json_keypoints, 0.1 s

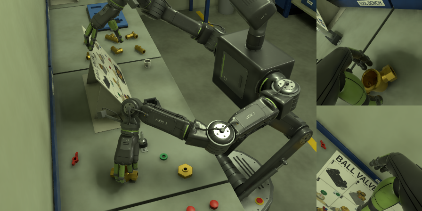R 560 -187 334, 0 0 -100, 100 0 0, 96, tips 15 -12 123, 21 106 124, 4 106 125, -13 107 122, -28 104 102. L 644 157 42, 0 0 -100, -58 -81 0, 65, tips 15 -7 124, 24 -87 125, 6 -87 125, -10 -40 66, -22 -39 60. Base. Camera 823 824 928, -32 -68 -66, -90 43 -1
{"right": {"points": [560.0, -186.9, 453.8, 501.8, -186.9, 333.9, 617.8, -186.8, 333.7], "thumb": [14.9, -11.9, 123.1], "index": [21.1, 105.6, 124.2], "middle": [3.9, 106.2, 125.3], "ring": [-12.6, 106.7, 121.6], "little": [-28.2, 104.3, 102.2]}, "left": {"points": [643.6, 157.0, 162.1, 619.3, 123.0, 41.9, 668.4, 191.9, 42.3], "thumb": [15.0, -7.0, 124.5], "index": [23.9, -86.7, 125.4], "middle": [6.1, -86.6, 125.3], "ring": [-9.9, -40.1, 65.9], "little": [-21.6, -39.2, 60.1]}, "base": [0.0, 0.0, 0.000]}

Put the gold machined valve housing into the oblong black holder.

{"right": {"points": [560.0, -187.2, 453.7, 501.9, -187.2, 333.8, 617.9, -187.1, 333.7]}, "left": {"points": [643.7, 156.9, 162.3, 625.0, 130.9, 42.1, 662.7, 183.7, 42.4], "thumb": [15.0, -19.0, 124.5], "index": [23.9, -74.7, 125.4], "middle": [6.1, -74.6, 125.3], "ring": [-9.8, -40.3, 66.0], "little": [-21.3, -39.2, 59.6]}}
